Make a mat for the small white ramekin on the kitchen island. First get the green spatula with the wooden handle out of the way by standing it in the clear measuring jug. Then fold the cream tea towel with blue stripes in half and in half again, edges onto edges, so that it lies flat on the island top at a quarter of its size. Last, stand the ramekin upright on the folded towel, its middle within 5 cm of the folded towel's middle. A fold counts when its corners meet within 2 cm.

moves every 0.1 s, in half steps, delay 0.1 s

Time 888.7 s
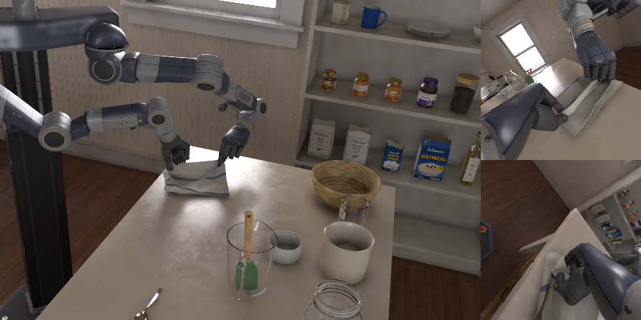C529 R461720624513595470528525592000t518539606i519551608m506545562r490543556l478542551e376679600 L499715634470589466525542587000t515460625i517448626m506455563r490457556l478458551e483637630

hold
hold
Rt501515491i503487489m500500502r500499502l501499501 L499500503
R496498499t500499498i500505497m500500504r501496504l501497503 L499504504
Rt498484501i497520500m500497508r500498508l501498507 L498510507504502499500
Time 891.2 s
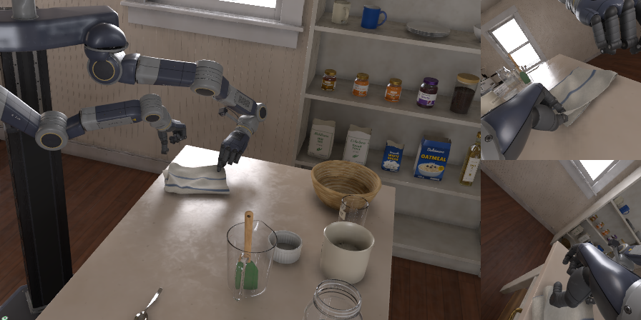C529 R456710644513599505529491595025t517519607i516575607m506543574r490540566l479539559e372682606 L499721636471591471528537588000t515460625i517448626m506455563r490457556l478458551e483641630

hold
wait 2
R498498501
hold
R498500501498500501500
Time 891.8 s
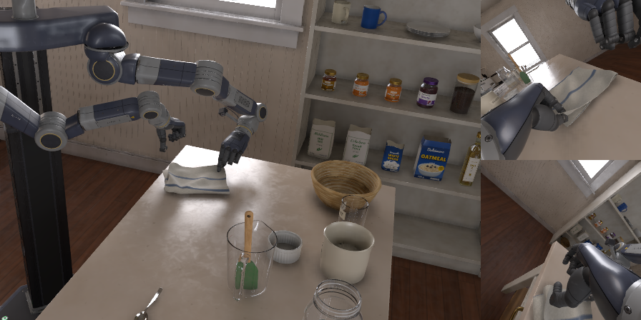C529 R455708644513599505531492595025t517519607i516575607m506543574r490540566l479539559e372682606 L499721636471591471528537588000t515460625i517448626m506455563r490457556l478458551e483641630

R499502498494498502500
R501508496490494501500
R502514495484488501500
R504518492477484501500
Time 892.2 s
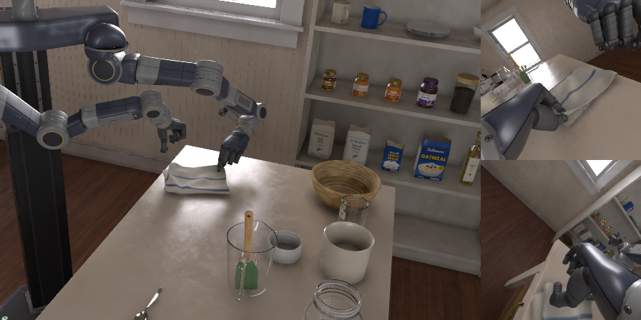C529 R456710643511599499528498596025t517519607i516575607m506543574r490540566l479539559e373681606 L499721636471591471528537588000t515460625i517448626m506455563r490457556l478458551e483641630

R506518492475482502500
R506522492473482503500
R505522490473482501500
R504524488477484501500
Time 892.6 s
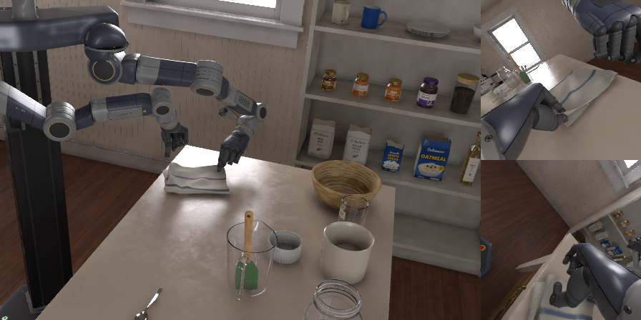C529 R458715640511598481514517597025t517519607i516575607m506543574r490540566l479539559e378673605 L499721636471591471528537588000t515460625i517448626m506455563r490457556l478458551e483641630

R504526486484490501500
R502528487491494499500
R500526487
R499522490
